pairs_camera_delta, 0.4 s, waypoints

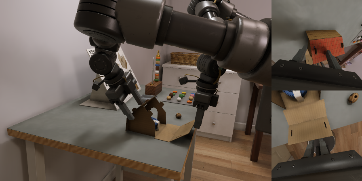R 216 114 774, -13 95 29, 43 -21 88, 19. L -2 64 780, 47 77 44, 43 -63 64, 65. Camera 346, 4 -97 -25

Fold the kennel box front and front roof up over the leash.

R: position x=-14 y=-14 z=+3 rotation rx=+0.9 ry=-0.6 rz=+2.2 | L: position x=+1 y=+3 z=+0 rotation rx=-0.2 ry=+0.2 rz=+0.1 grip=-1
